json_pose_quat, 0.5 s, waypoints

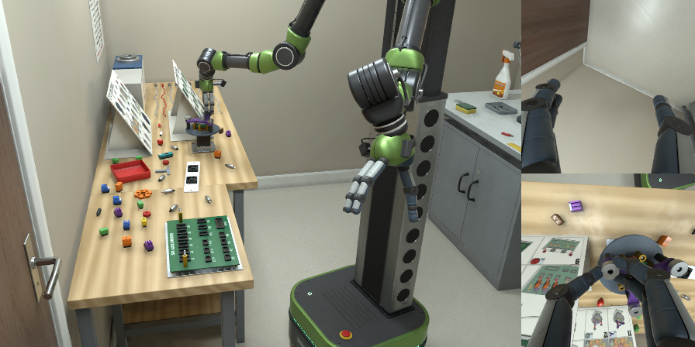R 396 -638 950, 0 7 -100, 14 99 7, 9, tips 0 -13 145, 12 14 146, -12 11 146. L 532 685 1182, 33 34 -88, -94 6 -33, 126, tips 0 75 145, 12 -74 147, -12 -74 147. Base. Camera 1102 1327 1654, -40 -81 -43, -90 44 1
{"right": {"position": [0.396, -0.638, 0.950], "rotation": [0.001, -0.071, -0.997, -0.035], "gripper": 0.009, "thumb": [0.000, -0.013, 0.145], "index": [0.012, 0.014, 0.146], "middle": [-0.012, 0.011, 0.146]}, "left": {"position": [0.532, 0.685, 1.182], "rotation": [0.248, -0.684, 0.686, 0.004], "gripper": 0.126, "thumb": [0.000, 0.075, 0.145], "index": [0.012, -0.074, 0.147], "middle": [-0.012, -0.074, 0.147]}, "base": [0.000, 0.000, 0.000]}

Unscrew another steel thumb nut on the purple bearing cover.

{"right": {"position": [0.398, -0.636, 0.951], "rotation": [0.004, 0.151, -0.988, -0.034], "gripper": 0.000, "thumb": [0.000, -0.004, 0.141], "index": [0.012, 0.008, 0.144], "middle": [-0.012, 0.006, 0.144]}, "left": {"rotation": [0.247, -0.685, 0.686, 0.004]}}
